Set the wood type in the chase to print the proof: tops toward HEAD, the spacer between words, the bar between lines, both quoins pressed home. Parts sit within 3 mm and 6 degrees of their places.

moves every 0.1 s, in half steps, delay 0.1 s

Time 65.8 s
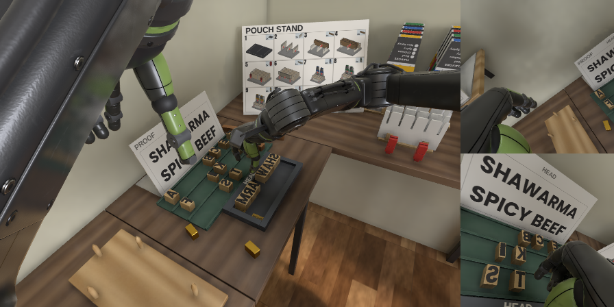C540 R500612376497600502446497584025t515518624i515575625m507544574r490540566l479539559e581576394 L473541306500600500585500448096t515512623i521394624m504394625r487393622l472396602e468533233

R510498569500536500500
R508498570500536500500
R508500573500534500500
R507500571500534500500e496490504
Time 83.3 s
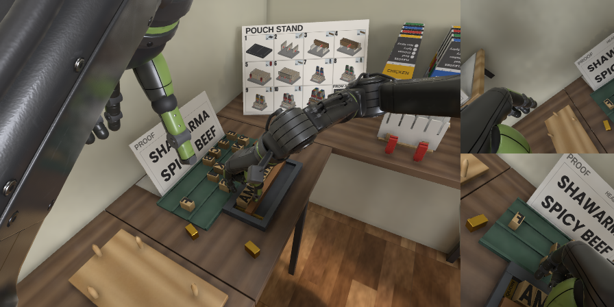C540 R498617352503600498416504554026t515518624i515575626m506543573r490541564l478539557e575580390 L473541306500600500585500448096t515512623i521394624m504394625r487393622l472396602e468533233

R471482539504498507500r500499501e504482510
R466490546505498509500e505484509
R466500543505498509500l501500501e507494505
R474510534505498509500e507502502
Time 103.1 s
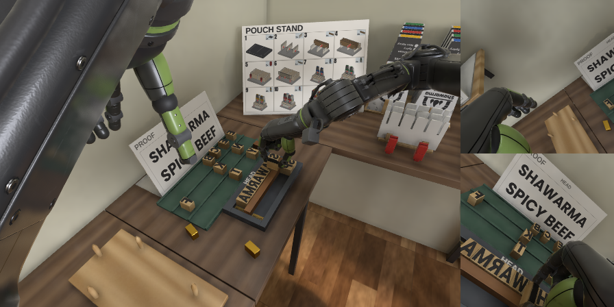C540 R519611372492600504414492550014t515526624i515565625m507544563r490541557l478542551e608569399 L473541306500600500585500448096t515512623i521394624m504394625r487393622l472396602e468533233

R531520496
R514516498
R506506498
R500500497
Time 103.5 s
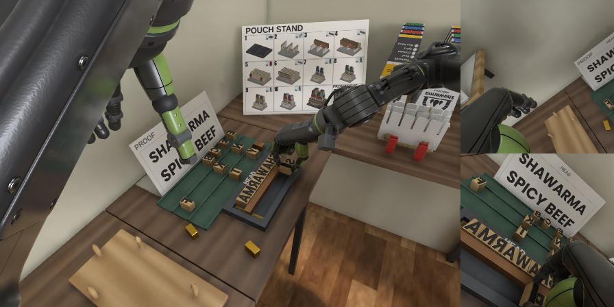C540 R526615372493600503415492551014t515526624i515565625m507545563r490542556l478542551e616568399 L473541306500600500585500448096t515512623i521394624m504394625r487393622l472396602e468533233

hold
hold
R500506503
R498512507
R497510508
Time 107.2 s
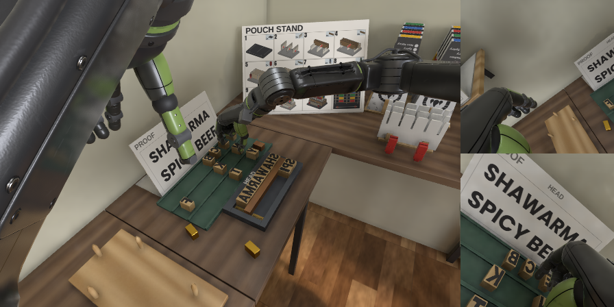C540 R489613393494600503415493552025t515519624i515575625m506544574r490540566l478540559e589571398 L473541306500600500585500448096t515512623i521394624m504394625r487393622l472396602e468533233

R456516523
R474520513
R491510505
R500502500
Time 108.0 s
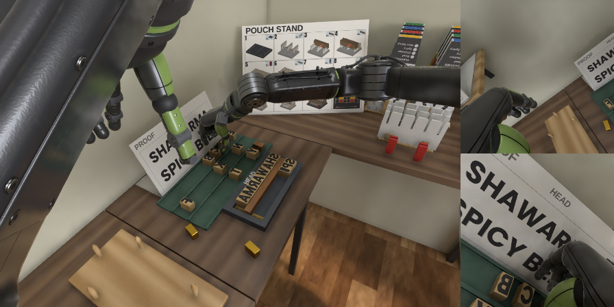C540 R478617399493600503415493552025t515519624i515575625m506544574r490540566l478540559e580572395 L473541306500600500585500448096t515512623i521394624m504394625r487393622l472396602e468533233

R500518497t500503500i500497500r499500500
R500514497t500505499i500495499r500500499
Rt499500500i499500500r500500501
hold
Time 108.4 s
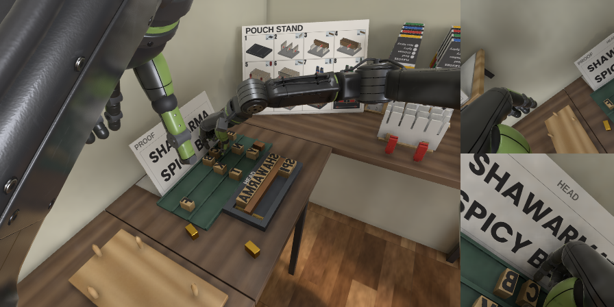C540 R478621399493600503415493552019t515523624i515571625m506544574r490540566l478540559e580574394 L473541306500600500585500448096t515512623i521394624m504394625r487393622l472396602e468533233

hold
R500498500t500504500i500496500
Rt500505500
Rr500500499
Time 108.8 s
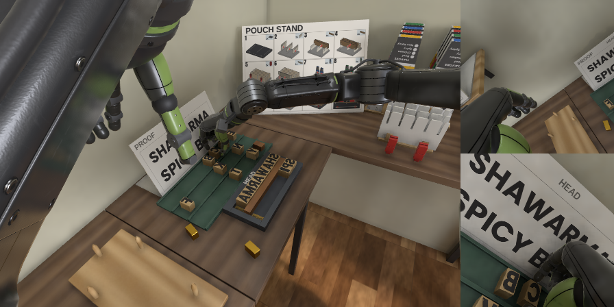C540 R478621399493600503415493552017t515525624i515570625m506544574r490540567l478540559e580574394 L473541306500600500585500448096t515512623i521394624m504394625r487393622l472396602e468533233

Rt501500500i500500501
Rt501506499i501494499m500500499
Rt501512497i502487497m500500497r500500497l501500498
Rt501517495i502483495
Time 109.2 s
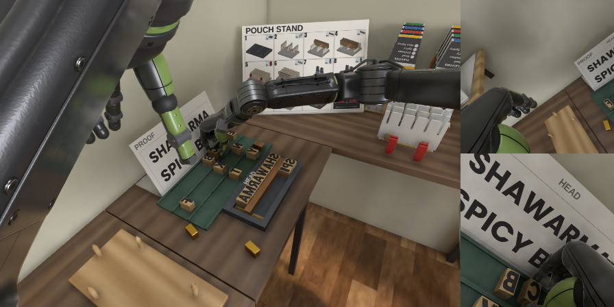C540 R478621399493600503415493552014t515527624i516568625m506544573r490540565l478540559e579574394 L473541306500600500585500448096t515512623i521394624m504394625r487393622l472396602e468533233

Rm500500497r500500497l501500497
R501488499t501517495i502483495m500500497r500500497
R501470499m500500497r500500497l500500498
R503460497m500500497r500500497l500500498
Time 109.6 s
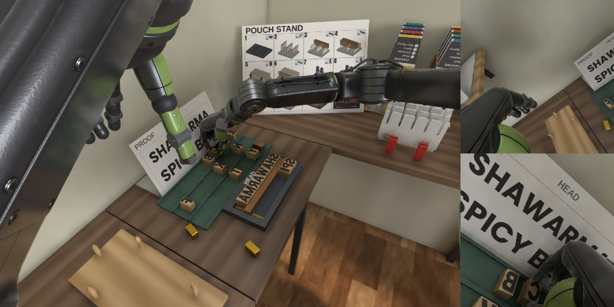C540 R478620399493600503415493552012t515528624i515568625m506544569r490540562l479540556e579574394 L473541306500600500585500448096t515512623i521394624m504394625r487393622l472396602e468533233

R507460493m500500497r500500497l500500498
R522466483
R543474470t502517495m500500497r500501497l500501498
R565482453e549490516
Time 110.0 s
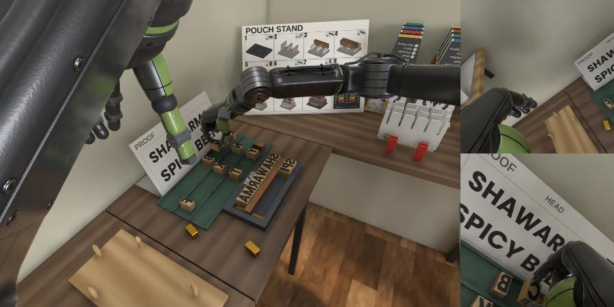C540 R483612395493600503415492552012t515528624i515568625m506544566r490540559l479540553e583571396 L473541306500600500585500448096t515512623i521394624m504394625r487393622l472396602e468533233

R583486443
R592490438m500501498r499501499l500501498
R589496435
R586500434
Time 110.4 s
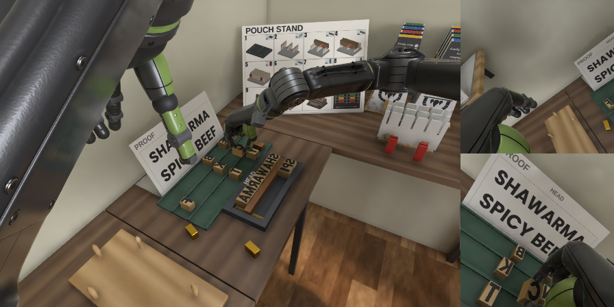C540 R499610384492600504415492552013t515528624i515568625m506545563r490541557l478541552e594570399 L473541306500600500585500448096t515512623i521394624m504394625r487393622l472396602e468533233

R588506436r500502499
R583510443
R573512449e540494500
R553516464
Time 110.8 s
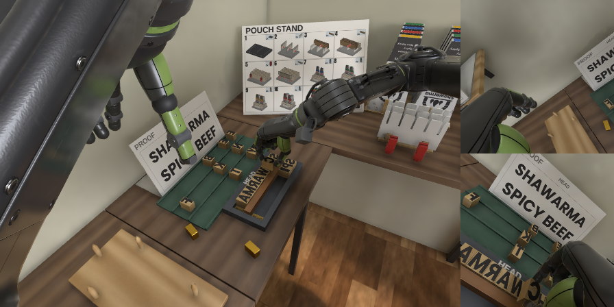C540 R517611372492600504415492552013t515528624i515568625m506545563r490543556l478542551e606570399 L473541306500600500585500448096t515512623i521394624m504394625r487393622l472396602e468533233

R531522478
R515518490
hold
R503500497501500499500
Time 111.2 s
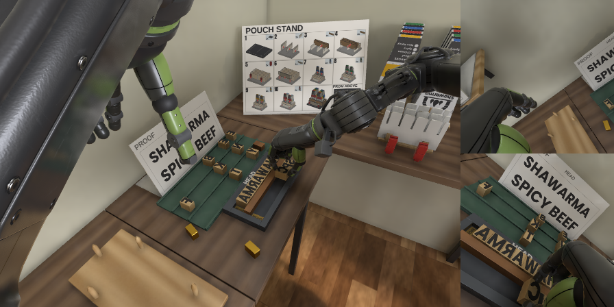C540 R523615368493600503415492552013t515528624i515568625m506545563r490543556l478542551e611570399 L473541306500600500585500448096t515512623i521394624m504394625r487393622l472396602e468533233

R500498497
hold
hold
hold
R501504501
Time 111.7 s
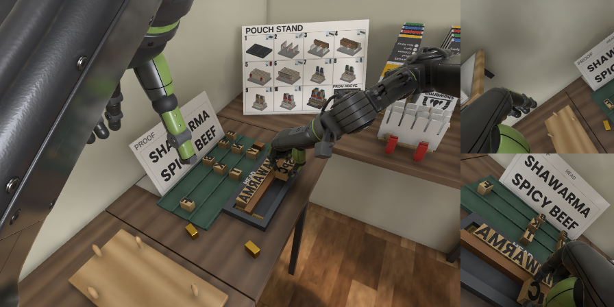C540 R523615368494600504415493552013t515528624i515568625m506545563r490543556l478542551e610571399 L473541306500600500585500448096t515512623i521394624m504394625r487393622l472396602e468533233

R501512504
R498510507
R495504510
R497504508
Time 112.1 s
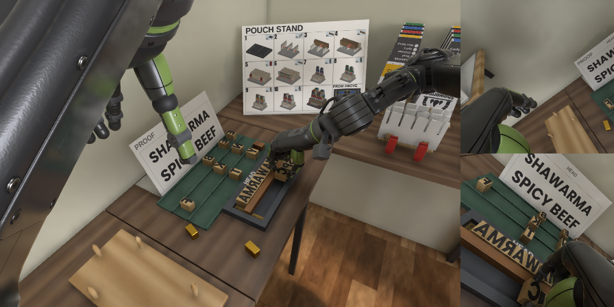C540 R523618369494600504415493552013t515528624i515568625m506545563r490543556l478542551e611571399 L473541306500600500585500448096t515512623i521394624m504394625r487393622l472396602e468533233

R501508504
R504506502
R506504500
hold
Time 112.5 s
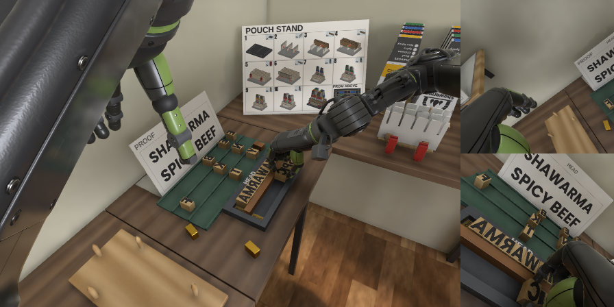C540 R523619370494600504415493552013t515528624i515567625m506545563r490543556l478542551e612571399 L473541306500600500585500448096t515512623i521394624m504394625r487393622l472396602e468533233

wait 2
Rt501509498i501492498
Rt500501500i500499500
Rt500498500i500502500
Rt500496500i500504500
Rt500493500i500506500m500499503r500499502l500499501
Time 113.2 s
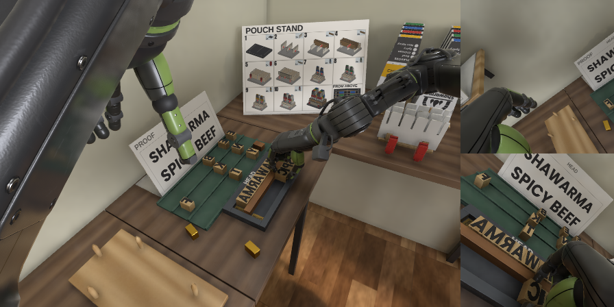C540 R524619370494600504415493552016t515526624i515569625m506545563r490543556l478542551e612571399 L473541306500600500585500448096t515512623i521394624m504394625r487393622l472396602e468533233

Ri500506500m500499507r500497503l501498505
Ri500503500m500498507r500499505l500499504
Rm500499507r500499503l501498504
R500492497m500500505r500500502l500499504
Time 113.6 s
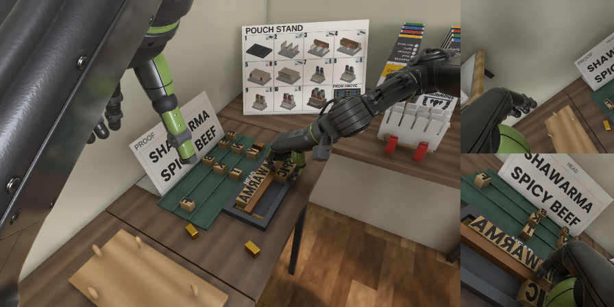C540 R524619370494600504415493552024t515520624i515574625m506543569r490541559l478540554e612571399 L473541306500600500585500448096t515512623i521394624m504394625r487393622l472396602e468533233

R500482497r500501504l501499504
R494474502r500501504l500501503
R486476515m500500501l501500502
R475480532r500499501
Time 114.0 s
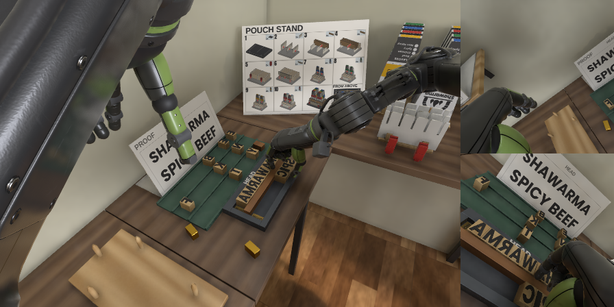C540 R523616370493600504415493552024t515519624i515574625m506543573r490542564l479539559e612570399 L473541306500600500585500448096t515512623i521394624m504394625r487393622l472396602e468533233

R466482549r500499501
R459486563
R455492567r500499501
R455496567e483492505
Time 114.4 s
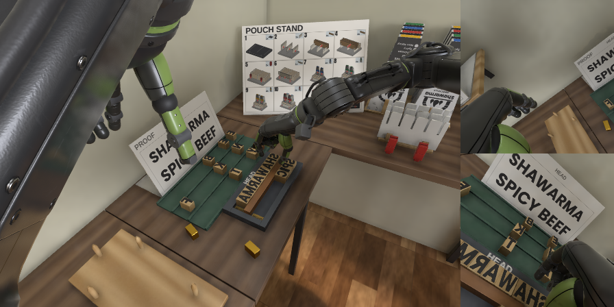C540 R516613381494600504415493552024t515519624i515574625m506543574r490541565l479539560e610568400 L473541306500600500585500448096t515512623i521394624m504394625r487393622l472396602e468533233

R460502560
R469510546
R483516529
R492514515
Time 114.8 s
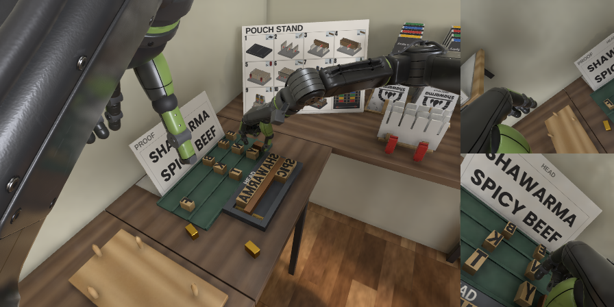C540 R507614394494600503415493552024t515519624i515574625m506543574r490540566l479539560e606568400 L473541306500600500585500448096t515512623i521394624m504394625r487393622l472396602e468533233

hold
hold
R500498497
hold
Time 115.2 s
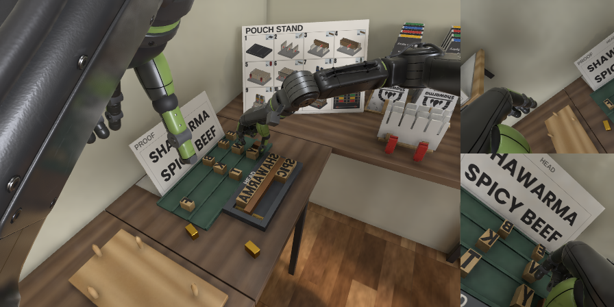C540 R506616396494600504415493552024t515519624i515574625m506543574r490540566l479539560e605568400 L473541306500600500585500448096t515512623i521394624m504394625r487393622l472396602e468533233

R501504499t500503500i500498500
R503512497t500509499i500492499m500500499r500500499l500501499
R503518497t500503500i500497500m500501500r500500501l500501500
R500518497t501509498i501491498m500500498r500500498l500501498
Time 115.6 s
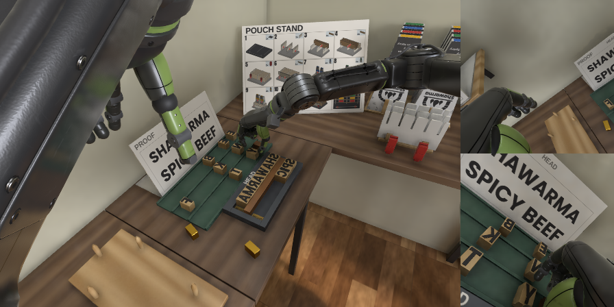C540 R506619396494600504415493552016t515525624i515570625m506543573r490540565l479539559e605570400 L473541306500600500585500448096t515512623i521394624m504394625r487393622l472396602e468533233

R500512497t500497500i500502500m500500501r500500501l500500501
hold
R501500499i499503501
hold
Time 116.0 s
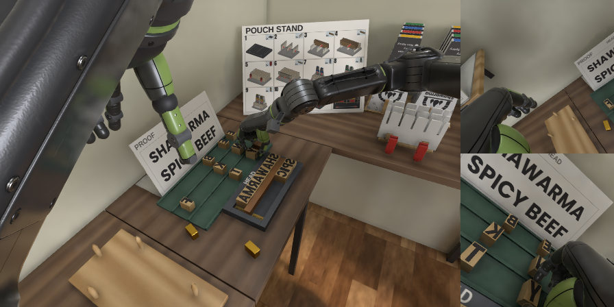C540 R506621396494600504415493552019t515523624i515571625m506543574r490540566l479539560e605570399 L473541306500600500585500448096t515512623i521394624m504394625r487393622l472396602e468533233

hold
Rt500504500i500495500
hold
Rt500504500i500495500
Rt500504500i500496500
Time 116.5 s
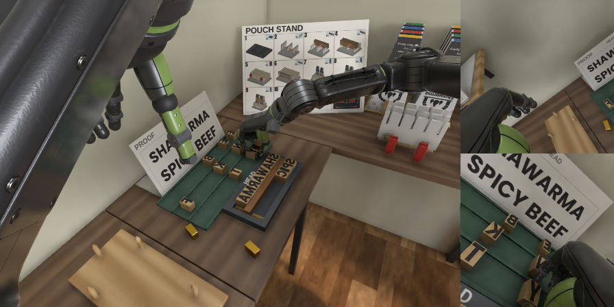C540 R506621396494600504415493552016t515525624i515569625m506543574r490540566l479539560e605570399 L473541306500600500585500448096t515512623i521394624m504394625r487393622l472396602e468533233

Rt500503500i501495499r500500499l500500499
Rt501509498i502489497m500500497r500500497l500500497
Rt501515496i502483495l501500497
Rt501517495i502484495m500500497r500500497
R501488499t501518495i502484495m500500497r500500497l501501497
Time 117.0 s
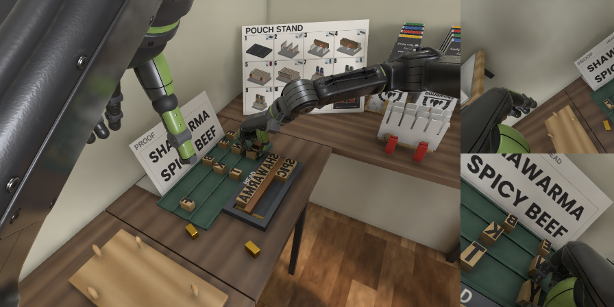C540 R506621396494600504415493552014t515526624i516566625m506543572r490540564l479539558e605570399 L473541306500600500585500448096t515512623i521394624m504394625r487393622l472396602e468533233

R501470499m500500497
R500458497m500500497r500500497
R502460493m500500497r500500497l500500498
R510468481
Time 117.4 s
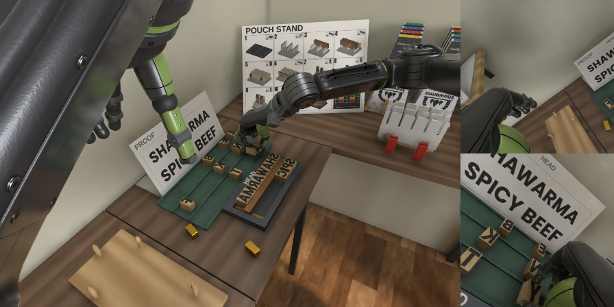C540 R506615396493600504415492552013t515527624i515566625m507543568r490540560l479540555e605568400 L473541306500600500585500448096t515512623i521394624m504394625r487393622l472396602e468533233

R518476460m500500497r500501497l500500498
R526486439
R534492424m500500497l500501498
R538496416e503504500
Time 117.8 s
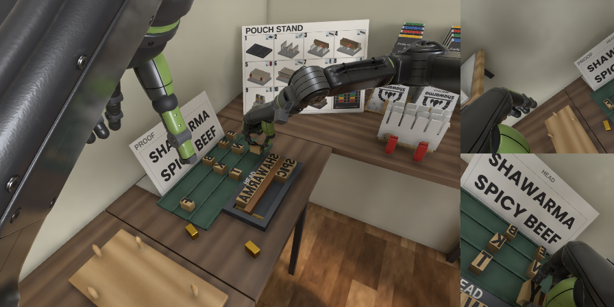C540 R509611388493600504415492552013t515527624i515566625m507543565r490541558l479540553e607568400 L473541306500600500585500448096t515512623i521394624m504394625r487393622l472396602e468533233

R536500414m500501498r499501499e493508498
R532504421e486516496
R528512432e488522495
R520516450t502517495m500501500r500502499e490522495
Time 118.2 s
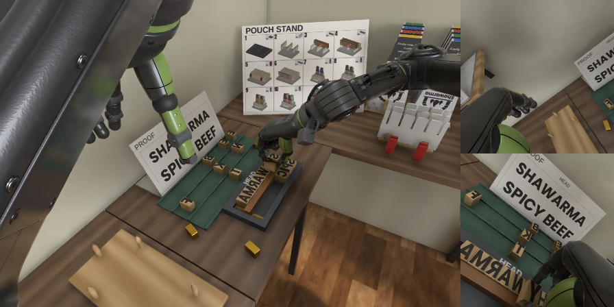C540 R517612370493600504415492552013t515527624i515566625m507544563r490542557l478541551e606570399 L473541306500600500585500448096t515512623i521394624m504394625r487393622l472396602e468533233

R512518471e495514497
R507516486
hold
hold
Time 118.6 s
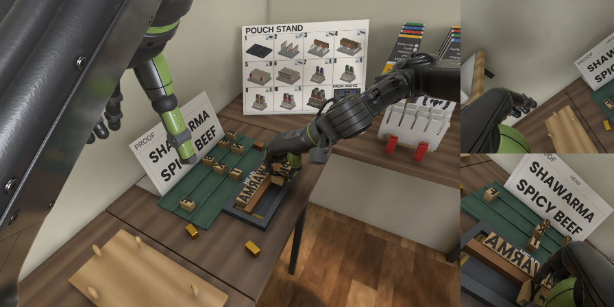C540 R520616363493600504415492552014t515527624i515566625m507545563r490543556l478541551e604573398 L473541306500600500585500448096t515512623i521394624m504394625r487393622l472396602e468533233

hold
R500504500
R501510504
R498508507
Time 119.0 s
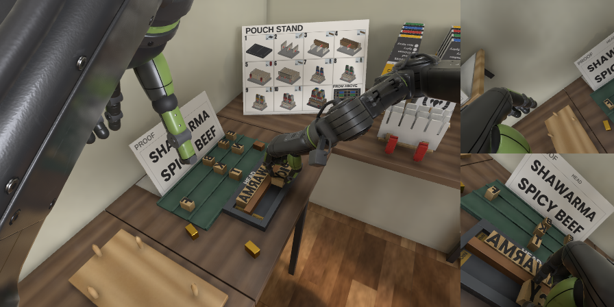C540 R520617364494600504415493552014t515527624i515566625m507545563r490543556l478541551e605574398 L473541306500600500585500448096t515512623i521394624m504394625r487393622l472396602e468533233

R494504511
R497504508
R502506506
R504506504
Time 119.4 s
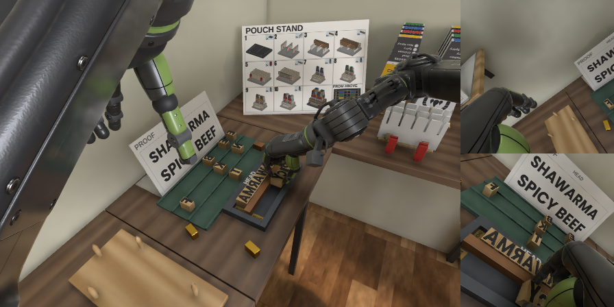C540 R520618365494600503415493552014t516526624i515565625m507545563r490543556l478541551e605574398 L473541306500600500585500448096t515512623i521394624m504394625r487393622l472396602e468533233

R506504500
R504502499
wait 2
Rt501513497i502488497
Rt500505499i500496499
